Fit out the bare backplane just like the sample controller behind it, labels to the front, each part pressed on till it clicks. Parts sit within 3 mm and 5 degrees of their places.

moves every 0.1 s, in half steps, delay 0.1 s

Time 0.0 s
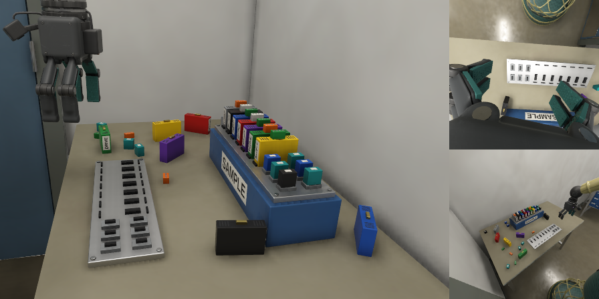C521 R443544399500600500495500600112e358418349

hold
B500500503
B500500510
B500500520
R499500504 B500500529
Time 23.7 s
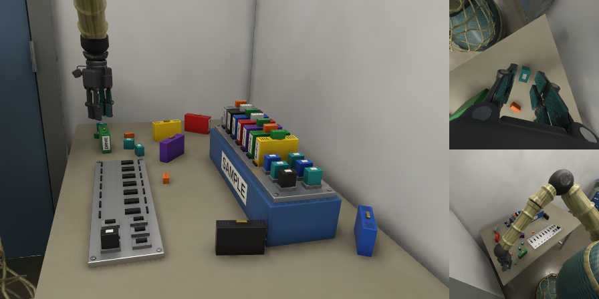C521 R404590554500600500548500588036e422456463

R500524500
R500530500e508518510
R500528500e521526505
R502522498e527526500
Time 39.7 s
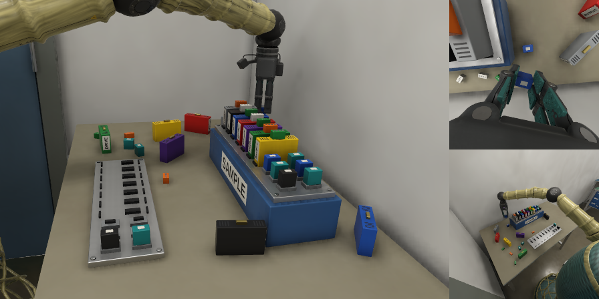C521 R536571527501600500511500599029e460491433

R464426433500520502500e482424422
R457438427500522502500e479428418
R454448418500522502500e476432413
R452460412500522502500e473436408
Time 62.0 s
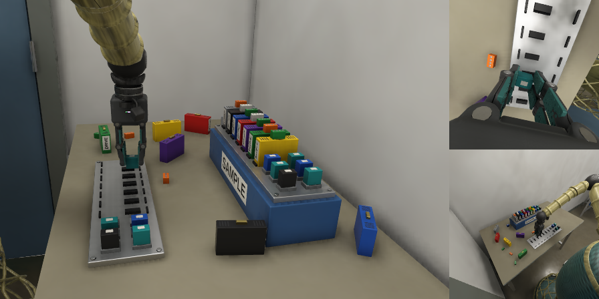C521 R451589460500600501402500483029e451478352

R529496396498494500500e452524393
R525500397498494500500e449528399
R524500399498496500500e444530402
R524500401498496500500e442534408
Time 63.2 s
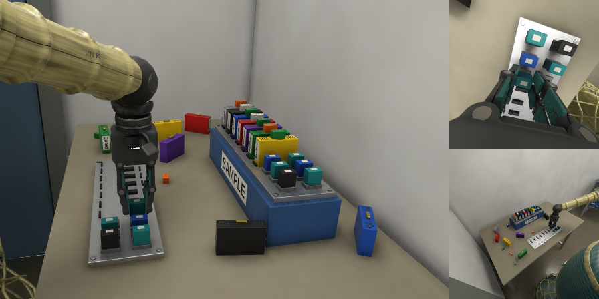C521 R465591411500600500404500473029e426495304

hold
hold
R501502504
R501504504
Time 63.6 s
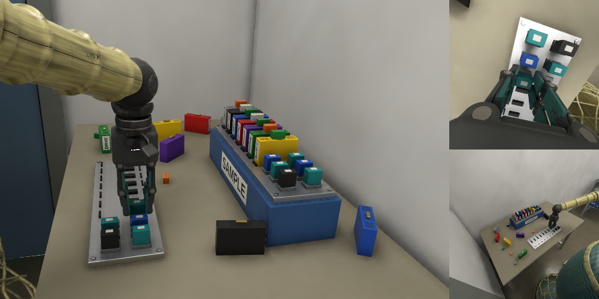C521 R465591411500600500404500473029e426495304

R500506502
R498508500
R500510500
R500514502
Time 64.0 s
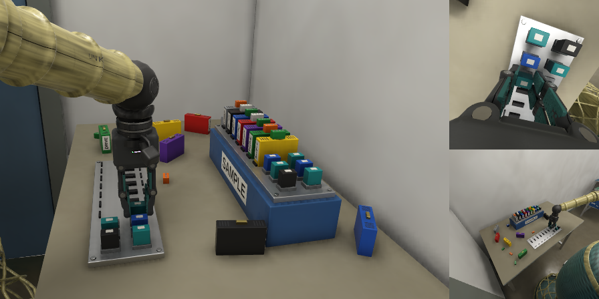C521 R465592411500600500404500473029e426495305

R500516502
R500518500
R500514500
hold
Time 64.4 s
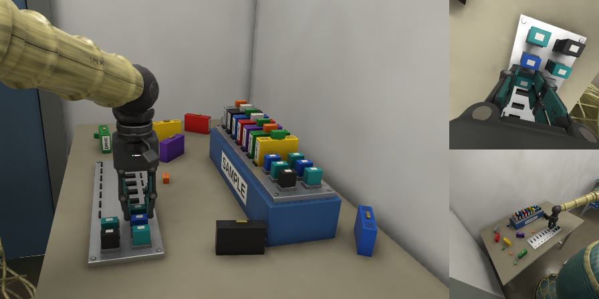C521 R465594411500600500404500473029e427495305

hold
R500506500
R498500500500500500515
R498500502500500500507
R498500500
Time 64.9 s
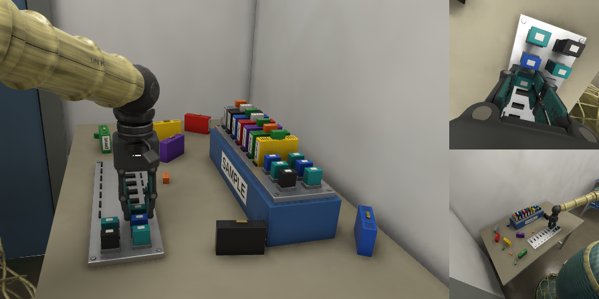C521 R465594411500600500404500473034e427495305

R500498500
R500494500
R500482502
R500464502e489494494
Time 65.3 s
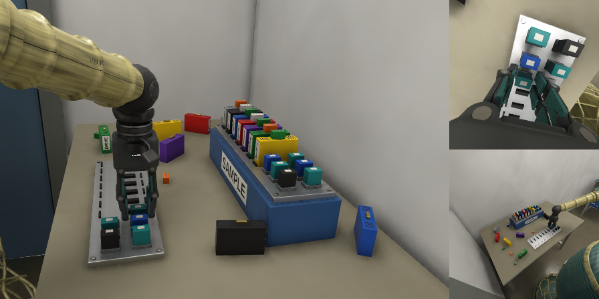C521 R465593411500600500404500473036e427495305

R503442507500504500500e487486495
R507428514500510500500e491472504
R518424539500520500500e510454531
R528430559500526500500e527444555
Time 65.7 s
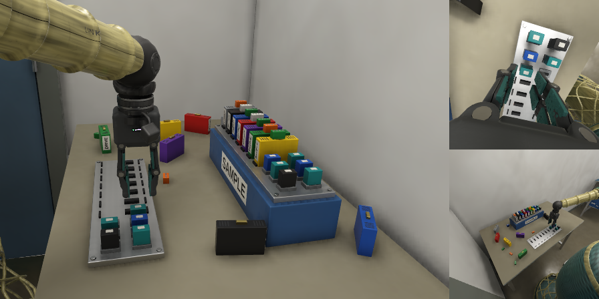C521 R466580413500600500402500479036e424492304

R537436574500530500500e536440571
R542444581500532500500e542444581
R544454588500534500500e546448590
R547462592500534500500e545454594
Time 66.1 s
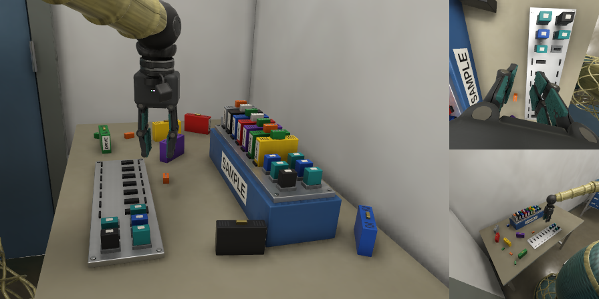C521 R474567430500600500400500502036e431479319

R549466595500532500500e542458597
R549470595500532500500e540464599
R546476596500532498500e538470598
R547482594502532498500e534476598
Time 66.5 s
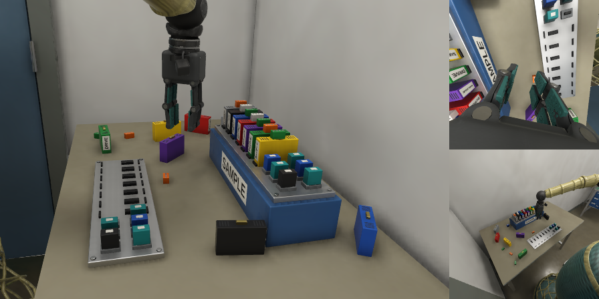C521 R484560450499600499404500527036e441469341

R549482595502532498500e530482597
R549480595500532498500e528486598
R549484595500532498500e525490600
R550488597502532498500e525494602
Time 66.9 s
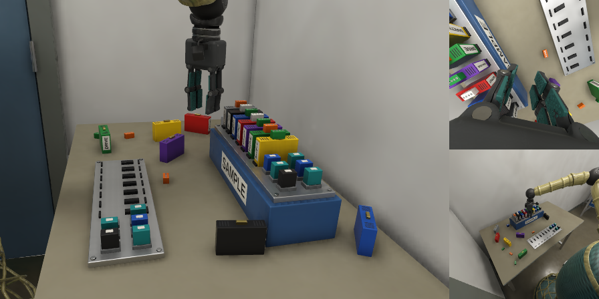C521 R495556471499600499413500549036e448465363

R552490597502532498500e522500605
R552490597500532498500e520504607
R550494599500534498500e517512608
R550496597500534498500e513516607
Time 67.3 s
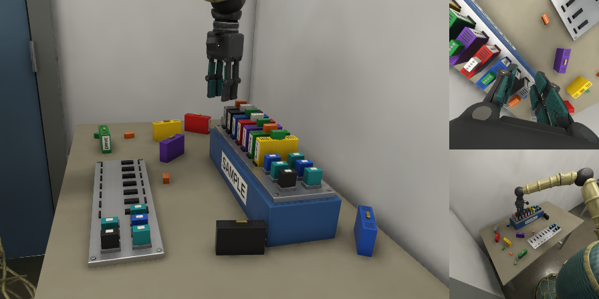C521 R506553493499600500428500569036e452465387

R550496591500534498500e510520603
R549500584500532498500e510524596
R541512573500528498500
R535530563500524498500
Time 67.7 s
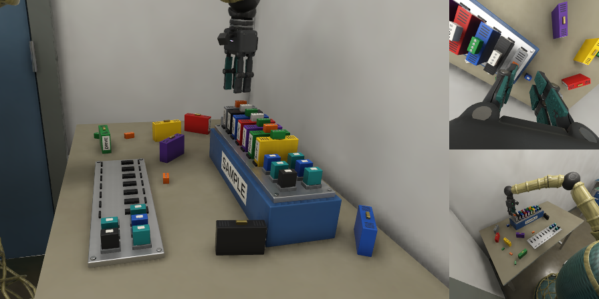C521 R516553513499600499447500585036e455470410

R529558554501522496500
R525582544500522498500e515554552
R517594532500518498500
R514596519502514498500
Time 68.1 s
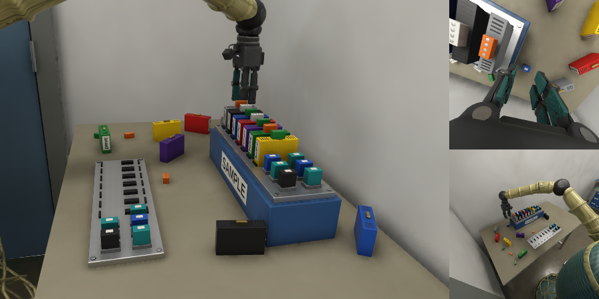C521 R521566525499600499462500593036e457479426

R508584510502508498500
R505568503500506498500e512534509
R504548499
R502530498
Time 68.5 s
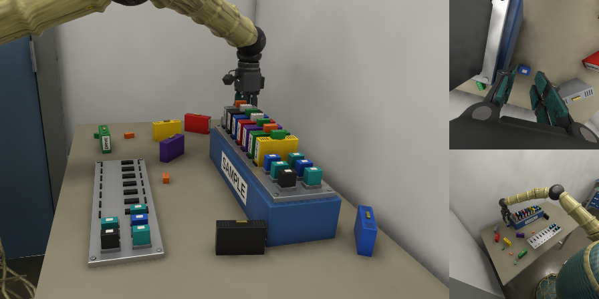C521 R523583527499600500468500595036e460488431

R500514498
R498504498
R500500498500502500500
hold
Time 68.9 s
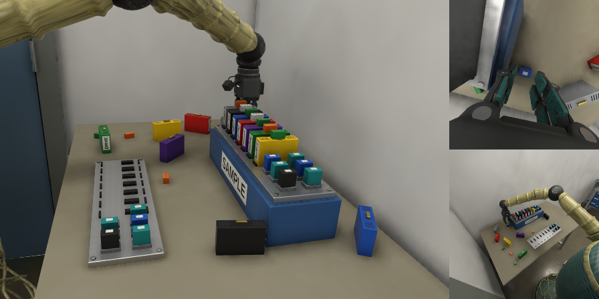C521 R523586527500600500468500595036e460490431

hold
R498510502
R498524502500502500500
R498536500
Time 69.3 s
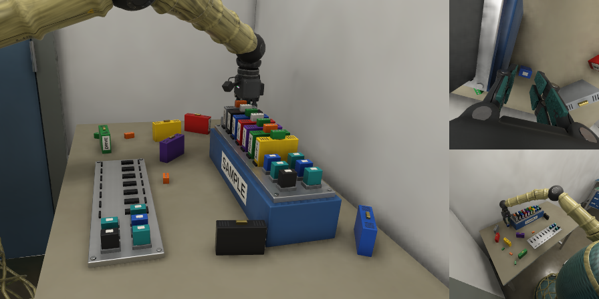C521 R523588527500600500469500595036e461490432

R498542500
R498538500
R498530502e506518501
R499522504e506518501
